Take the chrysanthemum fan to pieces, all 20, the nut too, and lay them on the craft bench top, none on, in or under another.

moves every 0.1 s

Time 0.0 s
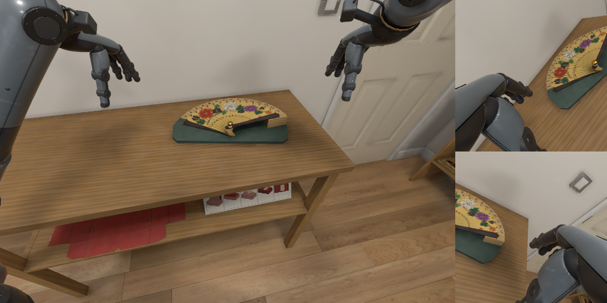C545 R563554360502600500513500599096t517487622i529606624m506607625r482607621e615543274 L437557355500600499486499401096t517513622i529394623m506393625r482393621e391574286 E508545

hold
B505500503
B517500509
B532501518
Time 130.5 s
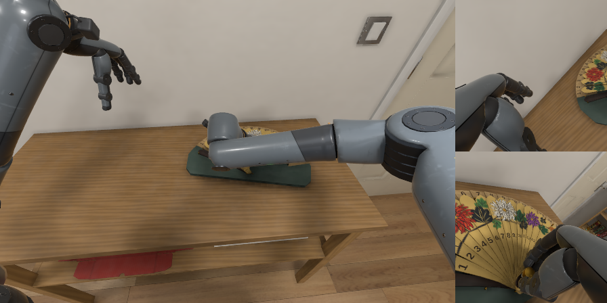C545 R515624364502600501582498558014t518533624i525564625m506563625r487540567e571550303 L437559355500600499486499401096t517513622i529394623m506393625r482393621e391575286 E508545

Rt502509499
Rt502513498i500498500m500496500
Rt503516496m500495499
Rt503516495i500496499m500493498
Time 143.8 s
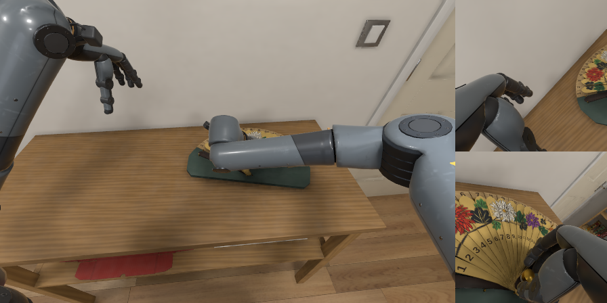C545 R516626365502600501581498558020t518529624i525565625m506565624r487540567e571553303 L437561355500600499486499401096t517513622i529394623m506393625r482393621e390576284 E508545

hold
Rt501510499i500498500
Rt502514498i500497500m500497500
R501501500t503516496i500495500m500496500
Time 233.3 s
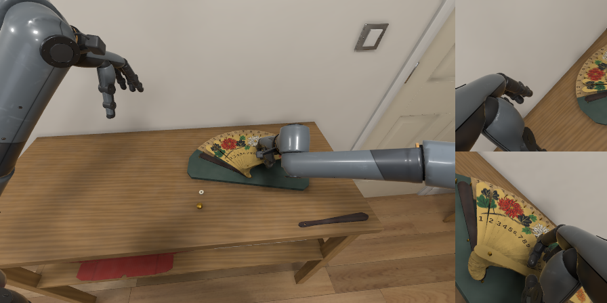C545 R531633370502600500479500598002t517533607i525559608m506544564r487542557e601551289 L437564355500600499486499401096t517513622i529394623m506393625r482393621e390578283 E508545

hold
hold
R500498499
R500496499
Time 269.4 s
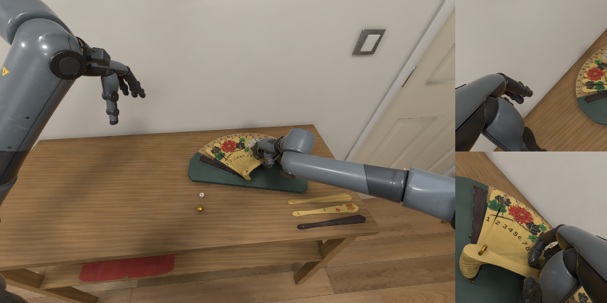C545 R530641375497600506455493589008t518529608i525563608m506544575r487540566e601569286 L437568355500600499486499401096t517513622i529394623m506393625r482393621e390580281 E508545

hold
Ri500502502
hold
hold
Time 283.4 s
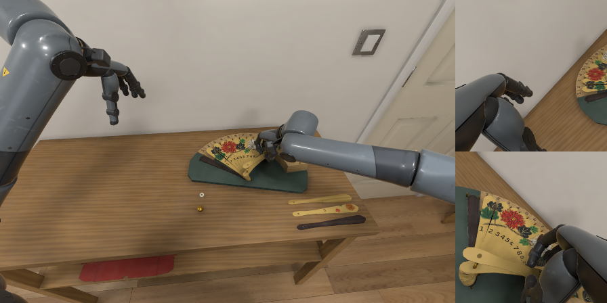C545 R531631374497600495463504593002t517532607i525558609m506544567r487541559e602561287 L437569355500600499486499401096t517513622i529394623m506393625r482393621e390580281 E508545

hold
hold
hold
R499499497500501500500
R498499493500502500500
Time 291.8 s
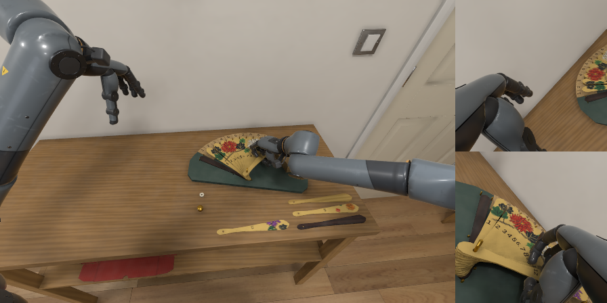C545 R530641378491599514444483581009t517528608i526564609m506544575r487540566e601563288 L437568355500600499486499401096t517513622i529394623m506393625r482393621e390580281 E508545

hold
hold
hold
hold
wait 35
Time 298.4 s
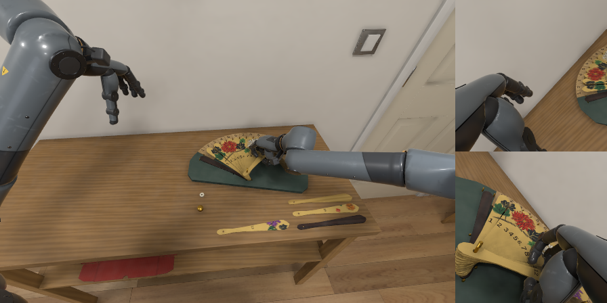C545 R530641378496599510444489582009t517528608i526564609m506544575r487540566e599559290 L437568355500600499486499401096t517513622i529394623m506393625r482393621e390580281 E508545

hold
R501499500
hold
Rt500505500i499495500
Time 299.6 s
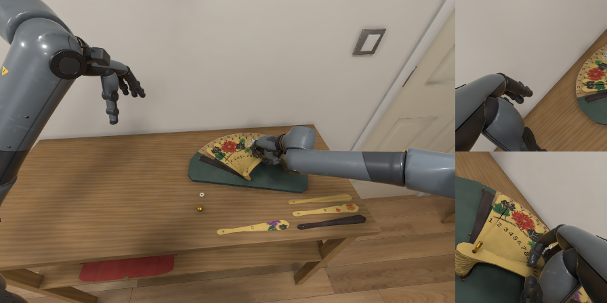C545 R530641378496599510444489582005t517531607i525559609m506544571r487540563e598558291 L437568355500600499486499401096t517513622i529394623m506393625r482393621e390580281 E508545

Rm500500497r500500497
Rm500500497r500500497
R501500500
Rm500500497r500501498
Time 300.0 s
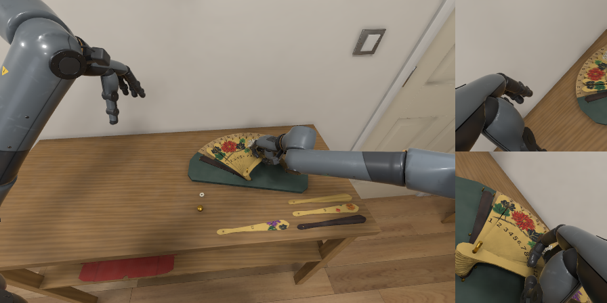C545 R530641378496599510443489582004t517531607i525559609m506544568r487540560e598558291 L437568355500600499486499401096t517513622i529394623m506393625r482393621e390580281 E508545

R501500500499500500500
R501499500498500499500
R500499500496500498500 L501500500
R500498500494500497500
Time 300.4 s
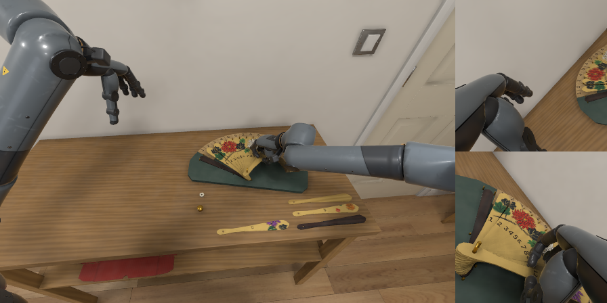C545 R530641378498600506443494582004t517531607i525559609m506544566r487541558e597556292 L437568355500600499486499401096t517513622i529394623m506393625r482393621e390580281 E508545

R499496500494500497500
R498495501495500497500 L499499500
R499495500496500497500 L499499499
R500495499
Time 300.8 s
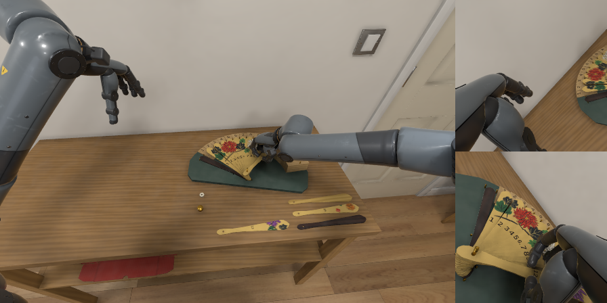C545 R530639378502600499443502582004t517531607i525559609m506544566r487541558e593550295 L437568355500600499486499401096t517513622i529394623m506393625r482393621e390580281 E508545

R500495500
R500496500
hold
hold
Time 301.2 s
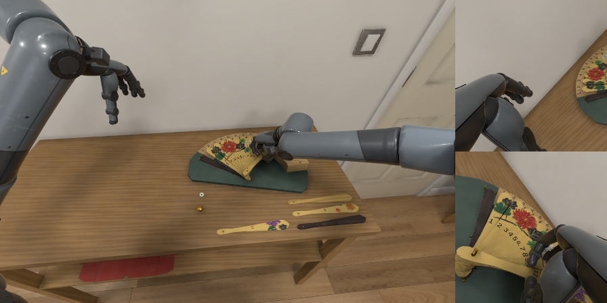C545 R529638378502600499443502582004t517531607i525559609m506544566r487541558e593549295 L437568355500600499486499401096t517513622i529394623m506393625r482393621e390580281 E508545

R500498500499500501500
R500497500
R501496500498500501500
R500496500497500502500
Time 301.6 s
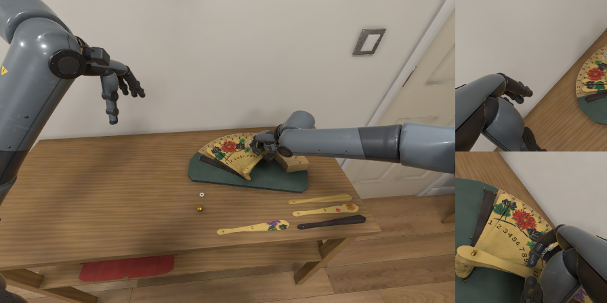C545 R530636378501600496443503582004t517531607i525559609m506544566r487541558e592549295 L437568355500600499486499401096t517513622i529394623m506393625r482393621e390580281 E508545

R499495500498500502500
R500497499499499501500
R500498500
hold
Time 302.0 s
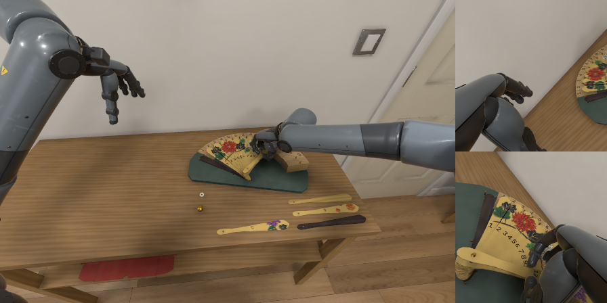C545 R529635378499600495443504582004t517531607i525559609m506544566r487541558e592548295 L437568355500600499486499401096t517513622i529394623m506393625r482393621e390580281 E508545

hold
L500500500
hold
R501499500
R501497500
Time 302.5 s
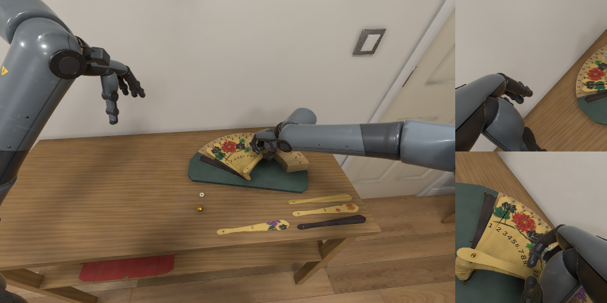C545 R530635378499600495443504582004t517531607i525559609m506544566r487541558e592548295 L437568355500600499486499401096t517513622i529394623m506393625r482393621e390580281 E508545

R500496500
R499495500
R500493500
R500492500500500501500
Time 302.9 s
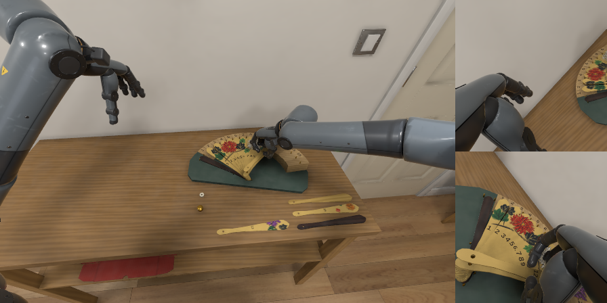C545 R530632378499600495443504582004t517531607i525559609m506544566r487541558e593547295 L437568355500600499486499401096t517513622i529394623m506393625r482393621e390580281 E508545

R500491500
R501490499e497485501
R501491499
R500493500
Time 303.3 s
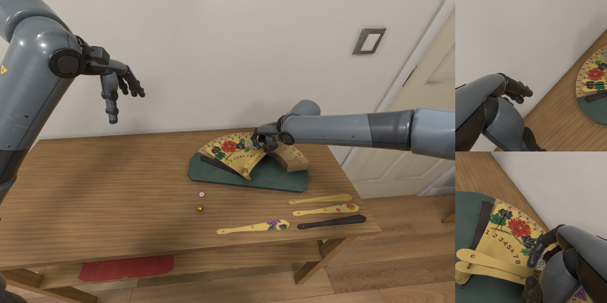C545 R530628378498600495443503582004t517531607i525559609m506544566r487541558e593542294 L437568355500600499486499401096t517513622i529394623m506393625r482393621e390580281 E508545

R500497500
R500499500
hold
hold
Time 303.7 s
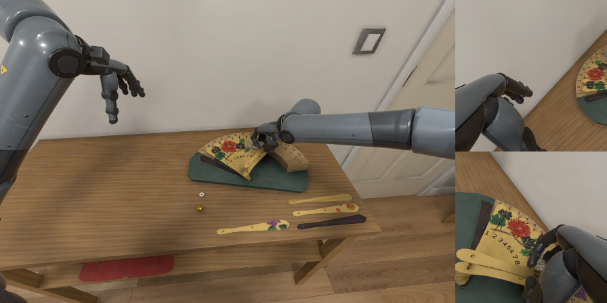C545 R530628378498600495443503582004t517531607i525559609m506544566r487541558e593542294 L437568355500600499486499401096t517513622i529394623m506393625r482393621e390580281 E508545

R499500497500501500500
R499500495500503500500
R498500491500505500500t502504499i500496499m500501499r500501499
R497501486500507500500
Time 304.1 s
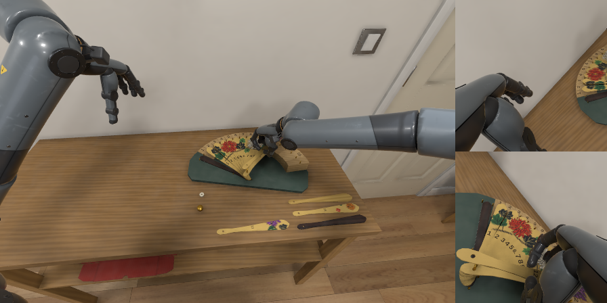C545 R529628375498600495447503585005t517531607i525559609m506544565r487542558e594541294 L437568355500600499486499401096t517513622i529394623m506393625r482393621e390580281 E508545

R495501481500509500500
R493501476500512501500
R492502472500514501500
R491502470500514501500
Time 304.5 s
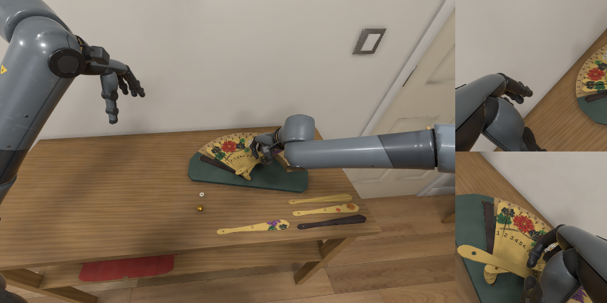C545 R526629365497600495464503593005t517531608i525559610m506545565r487542558e600542290 L437568355500600499486499401096t517513622i529394623m506393625r482393621e390580281 E508545

R491502470500515501500
R492503471500515501500
R492506472500513501500e506509496
R492509472500512501500 Le500499499
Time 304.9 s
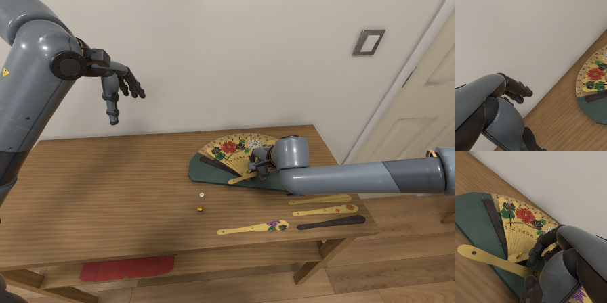C545 R522632352494600497484502599005t518531608i525559610m506545565r487542558e604549286 L437569355500600499486499401096t517513622i529394623m506393625r482393621e390581281 E508545

R491512471500511501500
R491515471499511501500e499515500
R491516473499510501500 Le500499501
R492520472500509500500e496518502
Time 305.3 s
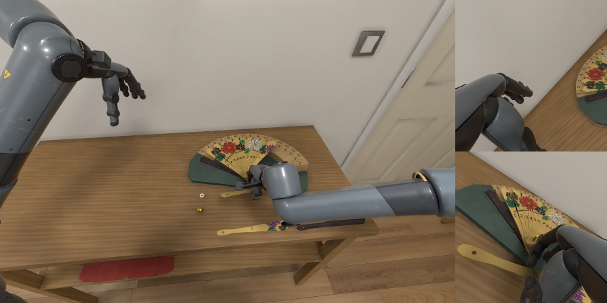C545 R518638340492600498501503600005t518531608i525559610m506545565r487542558e604555286 L437569355500600499486499401096t517513622i529394623m506393625r482393621e390580280 E508545

R493521473500508500500
R493518477500507500500
R494519479499506500500
R495516483499505500500
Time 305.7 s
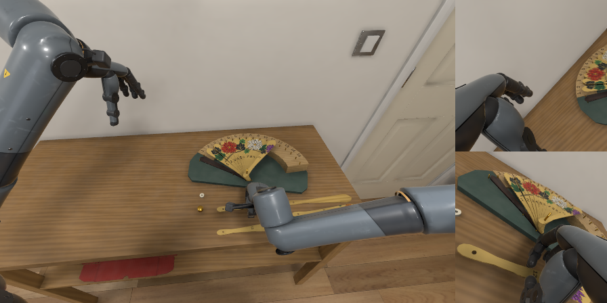C545 R516646330492600498511503599005t518531608i525559610m506545565r487542558e602564287 L437569355500600499486499401096t517513622i529394623m506393625r482393621e390580280 E508545

R497514487500504500500e495511502
R498512492
R499510496500501500500
R500509499
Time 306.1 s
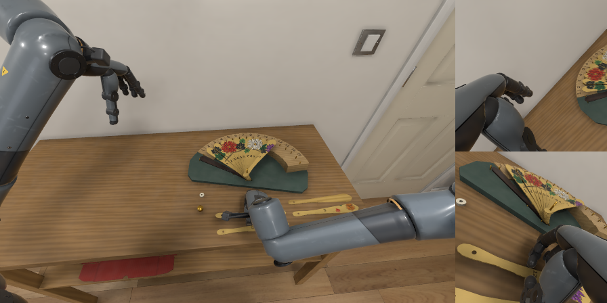C545 R515651327492600499514503599005t518531608i525559610m506545565r487542558e601567287 L437568355500600499486499401096t517513622i529394623m506393625r482393621e390580281 E508545

R500508499
R500505500
R500503500
hold
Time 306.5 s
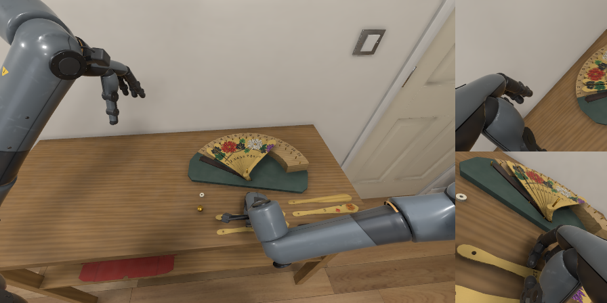C545 R515653327492600499514503599005t518531608i525559610m506545565r487542558e600569287 L437568355500600499486499401096t517513622i529394623m506393625r482393621e390580281 E508545

R500501500
hold
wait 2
Rt500502499i500498499
Rt499500500i500499500
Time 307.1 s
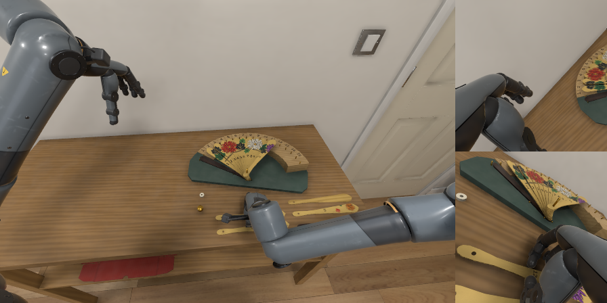C545 R515653327492600499514503599005t517531608i525559610m506545565r487542558e600569287 L437568355500600499486499401096t517513622i529394623m506393625r482393621e390580281 E508545

Rt500499500i500501500
Rt500498500i500502500
Rt500497500i500503500
Ri500505500m500499504r500499504
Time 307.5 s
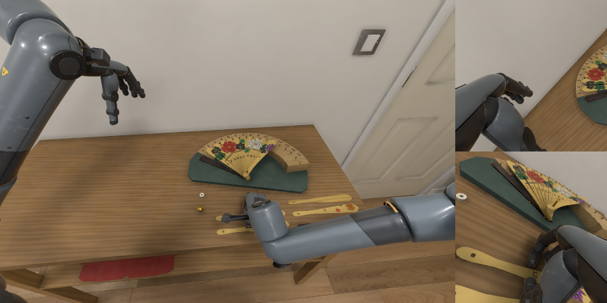C545 R515653327492600499514503599008t517528608i525561610m506545565r487542558e600569287 L437568355500600499486499401096t517513622i529394623m506393625r482393621e390580281 E508545

Rt500499500m500499507r500498506
Rm500499507r500498506
Ri500501499m500500506r500499505
Rr500500503
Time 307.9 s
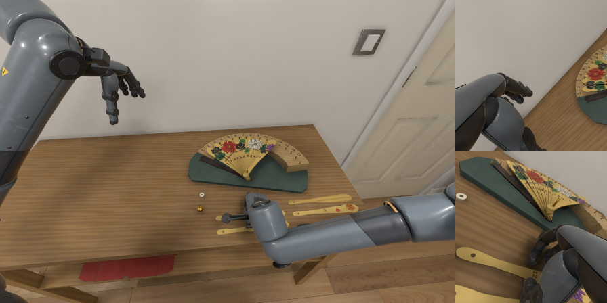C545 R515653327492600499514503599010t517528608i526564609m506543573r487540565e600569287 L437568355500600499486499401096t517513622i529394623m506393625r482393621e390580281 E508545

hold
Rr500500501
Rr500500501
R500499500
R500497500
R501494500t500501500
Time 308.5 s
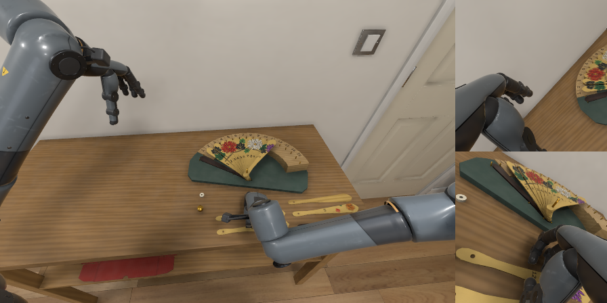C545 R515652327492600499514503599010t517528608i526564609m506544574r487540567e600569287 L437568355500600499486499401096t517513622i529394623m506393625r482393621e390580281 E508545

R500491500
R500487503500499500500
R502483508500496500500e504484501
R504480515501493499500
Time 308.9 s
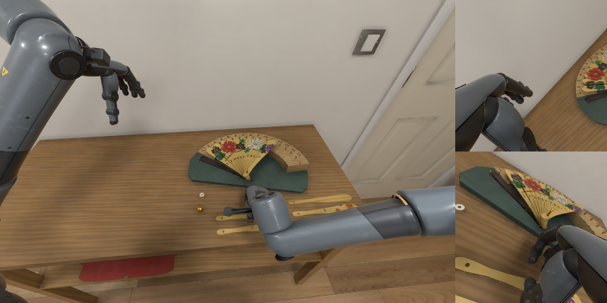C545 R516646330492600499510502599009t517529608i526564609m506544574r487540567e602565287 L437568355500600499486499401096t517513622i529394623m506393625r482393621e390580281 E508545

R505478522501490498500
R506476528501487498500
R507475531502485499500
R508477533502484499500
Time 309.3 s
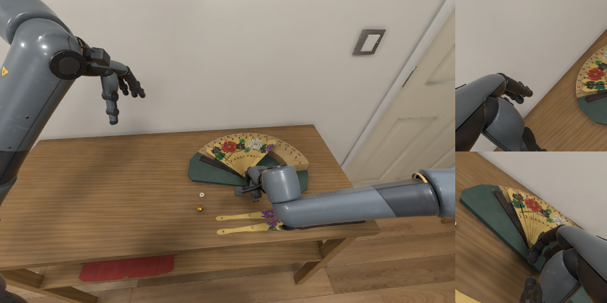C545 R518636342495600500490500600009t517529608i526564609m506544574r487540567e604555286 L437568355500600499486499401096t517513622i529394623m506393625r482393621e390580281 E508545

R509481534502484498500
R508487534502484498500
R508493535502483498500
R507498535502483498500
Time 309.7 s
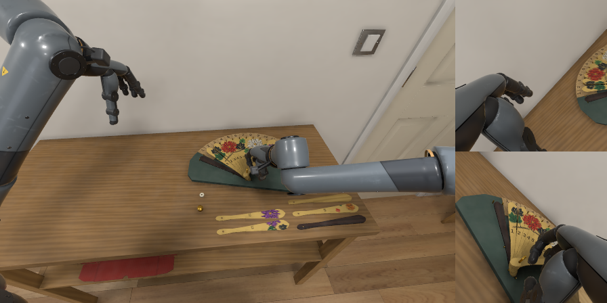C545 R522631357498600501465498594009t517529608i526564609m506544574r487540567e604548287 L437568355500600499486499401096t517513622i529394623m506393625r482393621e390580281 E508545

R508501534502484498500e485484511
R508503533503484498500
R508504534503485498500
R507506529502487498500
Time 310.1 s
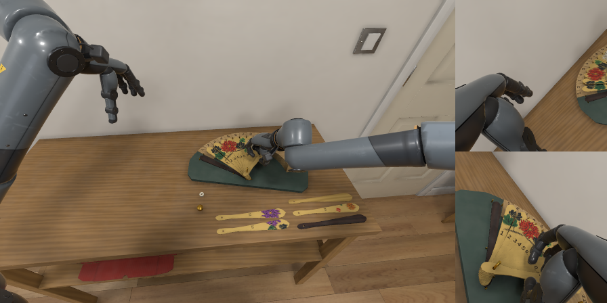C545 R525632371500600504444497583009t517529608i526564609m506544574r487540567e596541292 L437567355500600499486499401096t517513622i529394623m506393625r482393621e390579281 E508545

R505507523501489499500e473485515
R503508515501493499500
R502510508501497499500
R502512502501499500500
